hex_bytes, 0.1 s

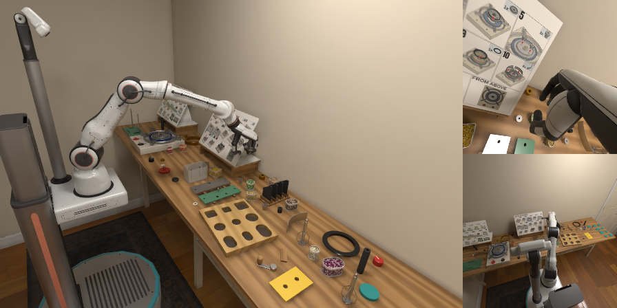R 95 572 1260, -1 100 0, 94 1 35, 15, tips 25 41 155, 25 92 157, 8 62 105, -14 57 94, -30 55 85. Base. Camera 748, 2 41 91, 100 -5 0

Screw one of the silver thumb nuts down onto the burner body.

7FA7FD845800800800E3F800800800800800800800800800800800800800800800800800800
